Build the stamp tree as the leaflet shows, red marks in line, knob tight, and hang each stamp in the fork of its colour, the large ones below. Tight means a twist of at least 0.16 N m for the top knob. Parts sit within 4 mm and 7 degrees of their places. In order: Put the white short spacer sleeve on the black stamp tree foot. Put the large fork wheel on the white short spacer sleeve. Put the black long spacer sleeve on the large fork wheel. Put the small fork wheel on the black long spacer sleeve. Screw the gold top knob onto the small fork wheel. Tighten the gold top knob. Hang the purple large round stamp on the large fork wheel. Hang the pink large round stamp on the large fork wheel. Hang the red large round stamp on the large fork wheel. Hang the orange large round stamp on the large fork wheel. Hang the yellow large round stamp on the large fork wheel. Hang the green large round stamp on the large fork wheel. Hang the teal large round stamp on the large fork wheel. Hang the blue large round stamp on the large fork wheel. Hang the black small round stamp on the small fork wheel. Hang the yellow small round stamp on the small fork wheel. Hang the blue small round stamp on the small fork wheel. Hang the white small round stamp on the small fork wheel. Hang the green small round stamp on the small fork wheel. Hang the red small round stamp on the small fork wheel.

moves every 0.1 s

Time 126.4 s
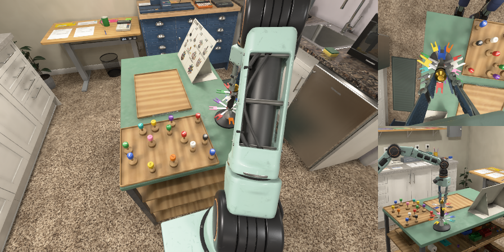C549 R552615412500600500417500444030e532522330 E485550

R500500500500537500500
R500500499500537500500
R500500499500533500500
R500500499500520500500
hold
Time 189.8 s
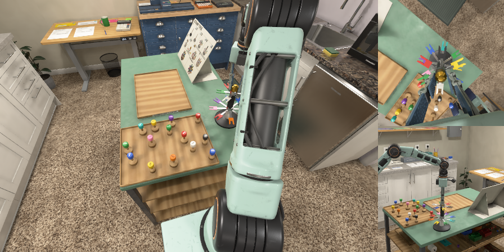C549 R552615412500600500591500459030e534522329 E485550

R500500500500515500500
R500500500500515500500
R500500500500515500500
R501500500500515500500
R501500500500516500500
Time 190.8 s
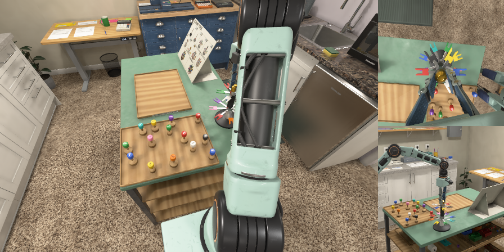C549 R552615412500600500556500417030e531522330 E485550

hold
R501500500500503500500
R501500500500517500500
R500500500500532500500
R500500500500539500500
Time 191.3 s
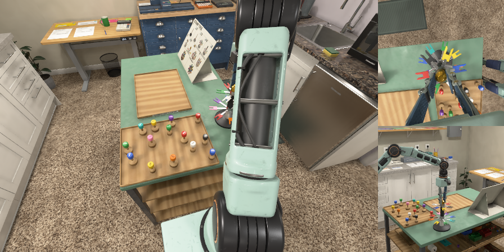C549 R552615412500600500540500408030e529522331 E485550

R500500500500540500500
R500500500500540500500
R501500500500540500500
R500500500500540500500
R500500500500540500500
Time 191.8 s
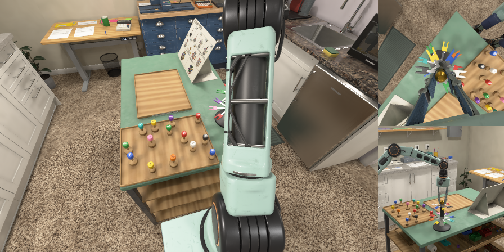C549 R552615412499600500459500409030e525523332 E485550

R500500500500540500500
R500500500500540500500
R500500500499540500500
R500500500499540500500
R500500500500540500500
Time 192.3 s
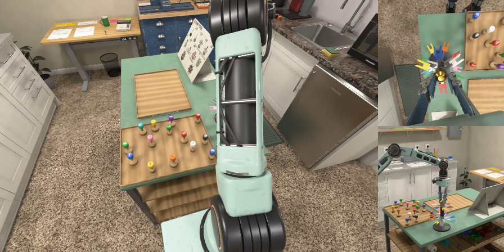C549 R552615412499600500408499462030e520525333 E485550

R500500500500540500500
R501500499500538500500
R500500500500492500500
R500500501500476500500
hold
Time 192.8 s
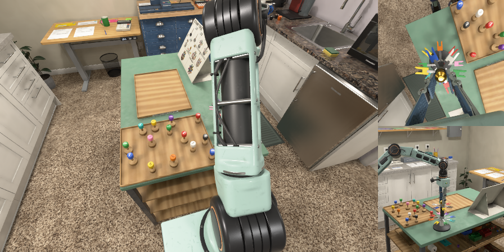C549 R553615412500600500401500485031e519525333 E485550

hold
hold
R500500500500500500517
hold
hold
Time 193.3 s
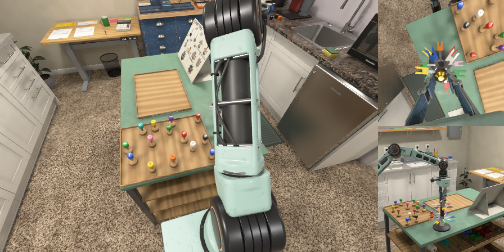C549 R552615412500600500401500484037e518525333 E485550

hold
hold
hold
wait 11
R500500500500497500500
R500500500500486500500
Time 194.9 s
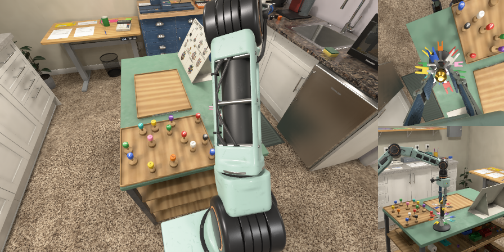C549 R552616412500600500402500479047e519525333 E485550

R500500500500475500500
R500500500500470500500
R501500500500470500500
R500500500500469500500
R500499500500469500500
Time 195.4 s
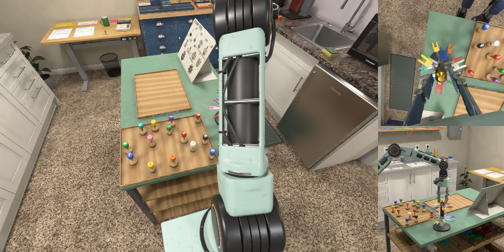C549 R552616412500600500429500430047e522524333 E485550

R500499500500470500500
R501500500500470500500
R500501500500473501500
R500500500500483501500
hold
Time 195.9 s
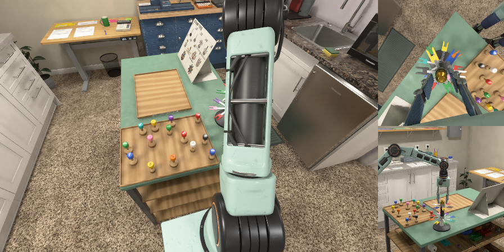C549 R553615412499600500466499406047e525523332 E485550

hold
hold
R499501499
hold
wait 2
R500499500500500500460
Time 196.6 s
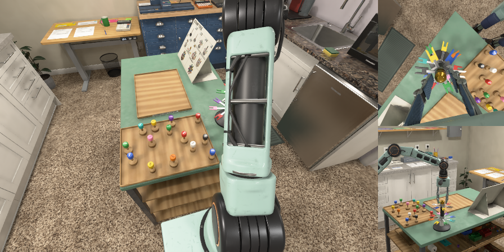C549 R552616412499600500465499406047e525523332 E485550

R500499500500500500460
R500500500500500500460
R500501500500500500460
R500500500500500500469
hold
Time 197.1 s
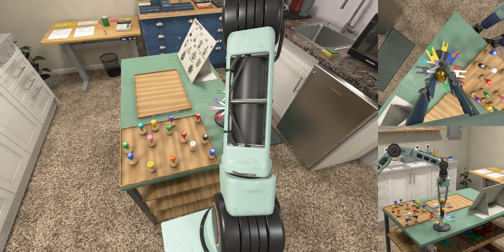C549 R552615412499600500465500406031e525523332 E485550

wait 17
R500500500500501500500
R500500500500505500500
R500500500500509500500
R500500500500510500500
R499500500500508500500
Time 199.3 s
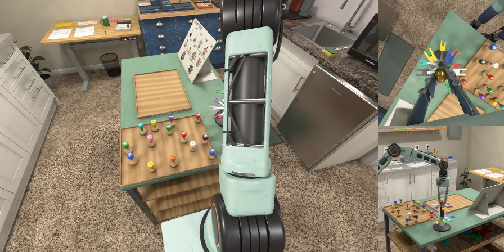C549 R552615412499600500455500411031e524523332 E485550

R500500500500506500500
R500500500500498500500
hold
hold
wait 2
R500500500500498500517
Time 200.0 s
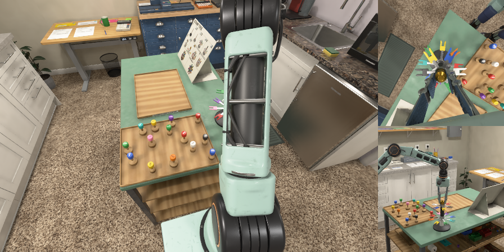C549 R552615412499600500455500411030e524523332 E485550

hold
hold
R500500500500500500500
hold
hold
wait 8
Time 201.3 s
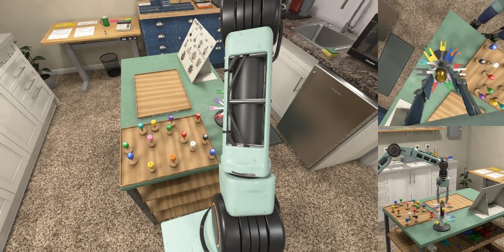C549 R552615412499600500456500410047e524523332 E485550

R500489500
R499478499
R493467498
R485465497499500499500
R474477495498499497500
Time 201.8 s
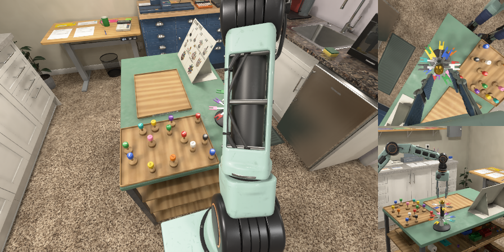C549 R549603411500600500456500410047e523520328 E485550

R464493493498498496493
R457501491498498495500
R457502489498499495500
R458505489498499496500
R459508491498499497500
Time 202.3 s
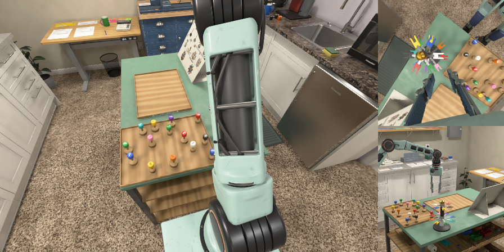C549 R528602406508600497458501409040e511516323 E485550

R460513493
R461518495
R462522496
R463524495
R463524494
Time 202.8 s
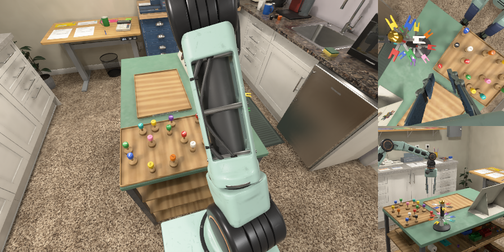C549 R509611403510599496459500409040e502518322 E485550

R462524494
R462523495
R463523495
R464525494
R465528493
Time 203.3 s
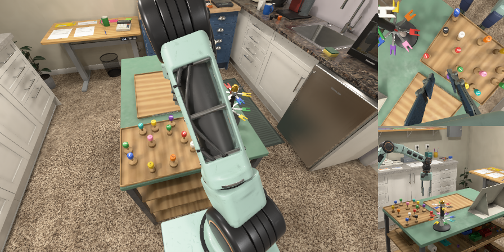C549 R486625400510599496459500409040e493522323 E485550

R473534494
R481538497
R488532500
R492522501
R495510501
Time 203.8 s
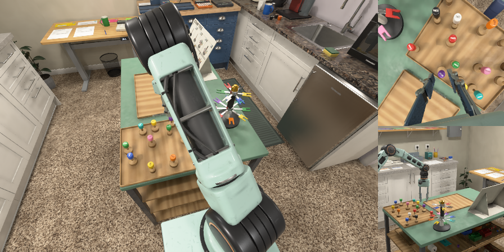C549 R476642398510599496459500409040e486530326 E485550

R498503500
hold
hold
R501503501
R500507502500499500500
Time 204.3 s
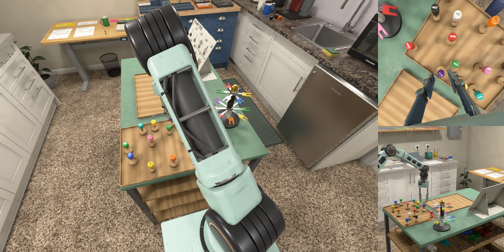C549 R476643399510599496459500409040e486530327 E485550

R500512502
R499514502
R500515501
R500514501
R501511501
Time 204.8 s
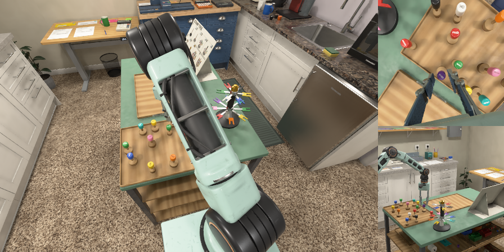C549 R475650399510599496459500409040e484534329 E485550

R501508501
hold
hold
R500500499500500500480
hold
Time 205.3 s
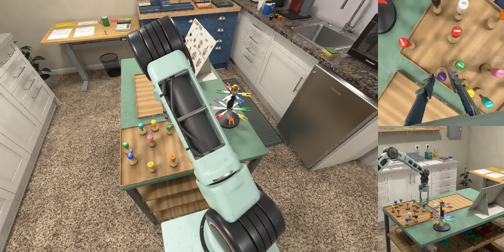C549 R476653400510599496459500409038e484535330 E485550

R500500500
hold
hold
hold
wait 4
R499489500
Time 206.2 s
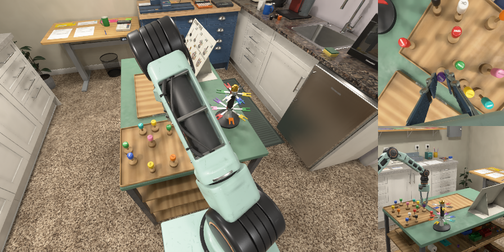C549 R476652399510599496459500409024e484535330 E485550

R498477500
R498466500
R500461501
R508462505499502500500
R518467510499504500500
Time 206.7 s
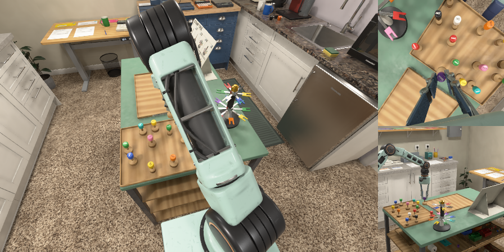C549 R478633401510599496458500409024e487528326 E485550

R527482520499506500500
R531496527500508500500
R533503530500510500500
R533502530500510500500
R534500530501509500500
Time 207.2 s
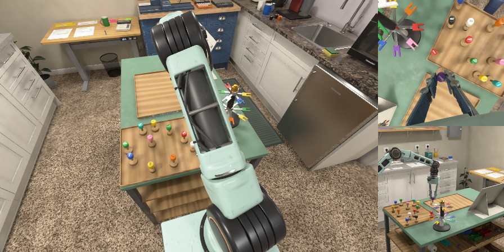C549 R495631416509599493444499417024e494535335 E485550

R533501529501509500500
R533501528501509500500
R532502528500509500500
R532503529500509500500
R533504530501509499500
